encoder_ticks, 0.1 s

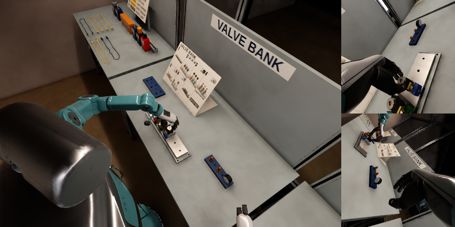R joints 7 28 8 111 71 -63 -60, 481 -260 173, 50 19 -85, 45 78 44, 30, tips 15 24 125, 24 69 125, 6 69 125. L joints 23 52 -30 110 51 -61 7, 458 270 107, -1 0 -100, -88 47 1, 21, tips 15 -29 124, 24 -64 125, 6 -65 125. Torso joints 409. Base. Camera 182 -229 977, 30 53 -79, 87 -49 0
2126,2370,2142,3311,2857,1332,1370,30,15,24,125,24,69,125,6,69,125,2312,2640,1710,3304,2625,1351,2130,21,15,-29,124,24,-64,125,6,-65,125,409,0,0,2048

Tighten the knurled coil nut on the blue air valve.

2127,2370,2142,3312,2856,1332,1371,30,15,24,124,24,69,126,6,69,125,2274,2554,1733,3377,2340,1184,2485,20,15,-28,124,24,-61,126,6,-66,125,408,0,0,2048
